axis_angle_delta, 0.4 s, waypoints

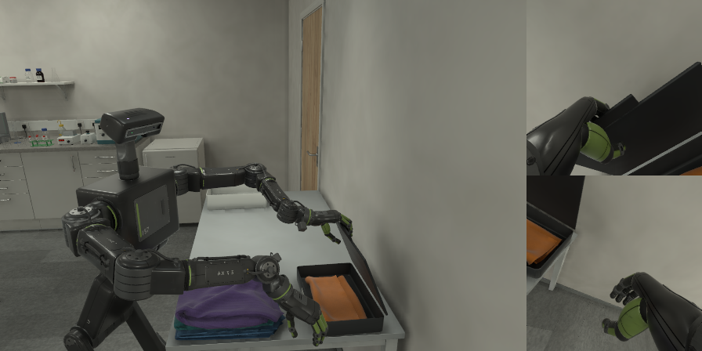R 651 -116 173, 0 0 -100, 98 22 0, 38, tips 15 20 124, 21 73 125, 5 73 125, -13 74 121, -27 76 109. L 675 302 259, 51 26 -82, -73 -37 -57, 32, tips 15 -23 125, 21 -71 125, 4 -70 125, -13 -71 121, -28 -73 109. Base. Camera 847 -873 852, -36 89 -30, 93 37 -2

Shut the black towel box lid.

right position: 0.0 0.0 0.0; gripper: 3.7; thumb: 0.0 0.0 0.0; index: 0.0 0.0 0.0; middle: 0.0 0.0 0.0; little: 0.0 0.0 0.0
left position: -2.6 -2.1 -1.4; rotation: -0.06 1.00 0.04 0.1; gripper: 3.2; thumb: 0.0 0.0 0.0; index: 0.0 0.1 0.0; middle: 0.0 0.0 0.0; little: 0.0 0.0 0.0
base: 0.0 0.0 0.0
